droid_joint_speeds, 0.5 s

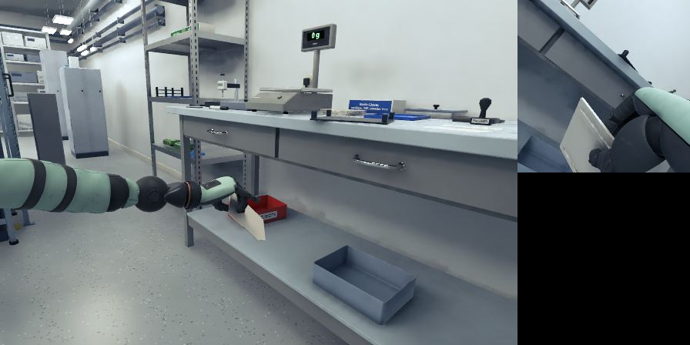R joints -20 -23 101 27 1 6, 408 13 437, 66 -9 -74, 73 -10 67, 0, tips 18 37 123, 21 52 123, 5 44 123, -10 36 104, -36 85 110. Torso joints 182. Base. Camera -15 -557 715, 63 74 -25, 77 -64 2

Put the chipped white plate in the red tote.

[0.00, 0.00, -0.01, 0.00, 0.01, 0.00, 1.00, 0.000, 0.000, 0.000, 0.000, 0.000, 0.000, 0.000, 0.000, 0.000, 0.000, 0.000, 0.000, 0.000, 0.000, 0.000, -0.088, 0.000, 0.000, 0.000]
